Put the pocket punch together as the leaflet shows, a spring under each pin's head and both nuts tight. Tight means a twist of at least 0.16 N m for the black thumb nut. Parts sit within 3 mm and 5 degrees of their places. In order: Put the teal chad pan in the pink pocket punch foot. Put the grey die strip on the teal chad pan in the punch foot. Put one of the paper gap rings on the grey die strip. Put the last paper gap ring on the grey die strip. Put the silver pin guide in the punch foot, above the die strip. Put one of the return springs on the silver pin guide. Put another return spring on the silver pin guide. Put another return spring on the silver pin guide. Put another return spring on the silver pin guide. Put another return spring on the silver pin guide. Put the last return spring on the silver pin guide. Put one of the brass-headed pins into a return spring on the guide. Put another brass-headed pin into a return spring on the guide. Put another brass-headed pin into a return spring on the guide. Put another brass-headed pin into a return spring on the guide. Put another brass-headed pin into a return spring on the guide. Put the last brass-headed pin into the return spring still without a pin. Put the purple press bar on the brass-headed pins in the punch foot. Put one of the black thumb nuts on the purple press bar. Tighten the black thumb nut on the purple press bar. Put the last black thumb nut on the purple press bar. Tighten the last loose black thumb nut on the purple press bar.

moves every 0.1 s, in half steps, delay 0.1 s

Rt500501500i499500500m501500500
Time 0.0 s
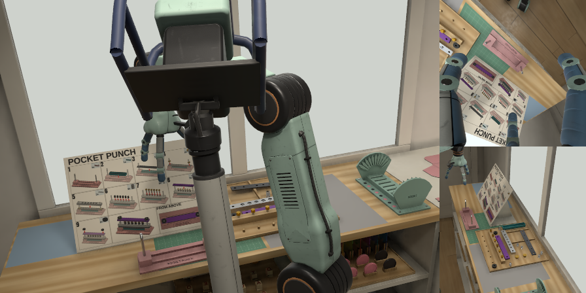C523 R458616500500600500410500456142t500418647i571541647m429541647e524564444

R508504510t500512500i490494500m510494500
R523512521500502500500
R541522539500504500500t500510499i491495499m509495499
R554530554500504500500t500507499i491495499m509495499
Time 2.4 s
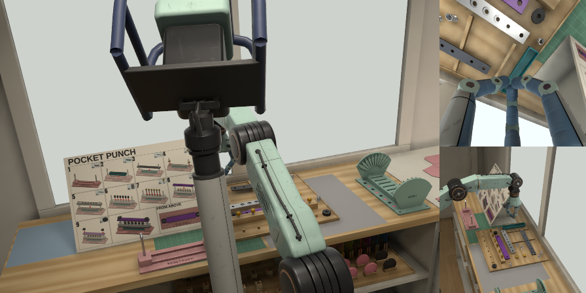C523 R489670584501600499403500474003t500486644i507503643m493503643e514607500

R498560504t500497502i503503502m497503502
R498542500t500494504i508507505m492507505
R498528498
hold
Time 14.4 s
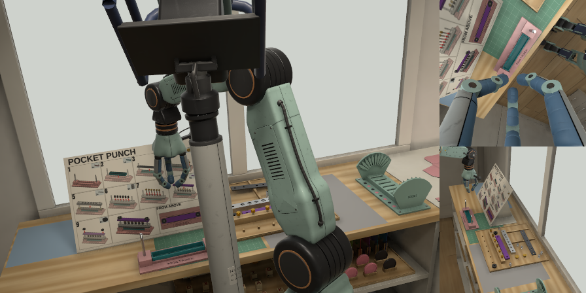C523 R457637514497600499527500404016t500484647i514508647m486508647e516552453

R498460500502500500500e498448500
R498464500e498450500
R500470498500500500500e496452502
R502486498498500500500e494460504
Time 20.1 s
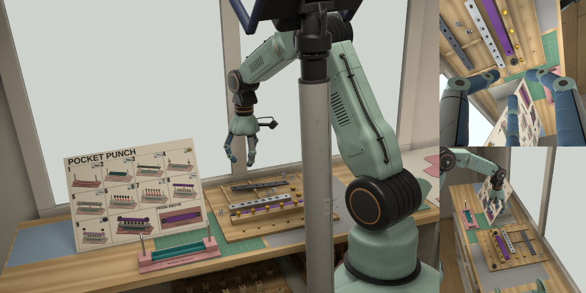C523 R511644558496600499434496425047t500469647i528516647m473516647e555543491

R520544556497568501500
R520544558498568499500
R515544554498566499500
R514542551497566501500
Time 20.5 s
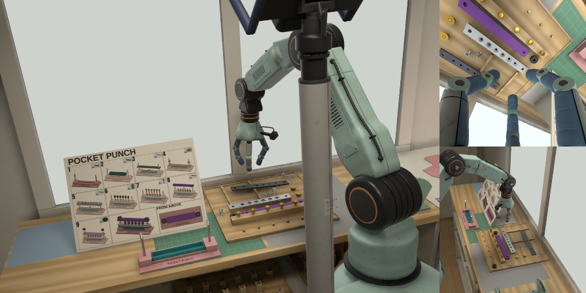C523 R515654570495600498405495468047t500469647i528516647m473516647e554550502

R515542554497568501500
R516544556498568499500
R515544554498566499500
R516542552497566501500
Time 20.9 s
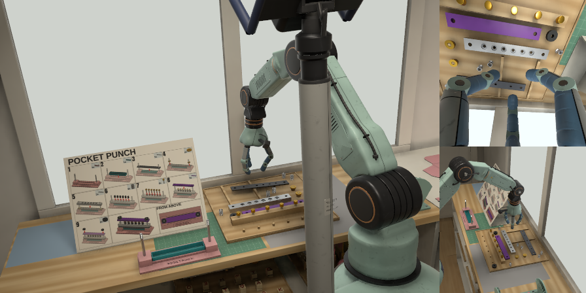C523 R518664582495600498402495519047t500469647i528516647m473516647e553558512

R517544554496568500500
R519544555496568498500
R517544554498568499500
R517542554497568501500
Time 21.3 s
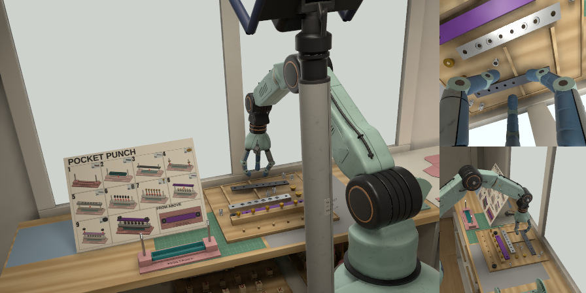C523 R522674594494600498425497566047t500469647i528516647m473516647e553569522

R517542552496564500500
R518542551496562498500
R513534542498550499500
R509524530500538500500
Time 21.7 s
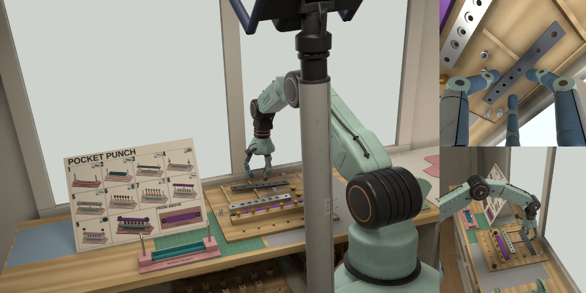C523 R526683605493600497463500593047t500469647i528516647m473516647e554582531

R507514516500522500500
hold
hold
hold
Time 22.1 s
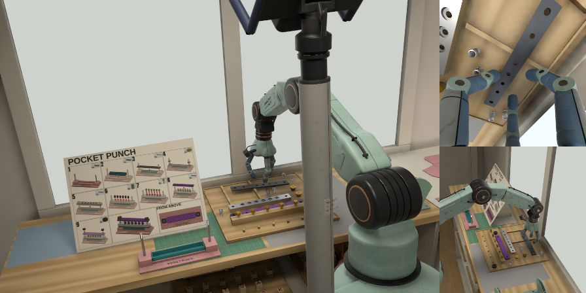C523 R527685608493600498476501597047t500469647i528516647m473516647e555587533

hold
hold
R498500499
hold
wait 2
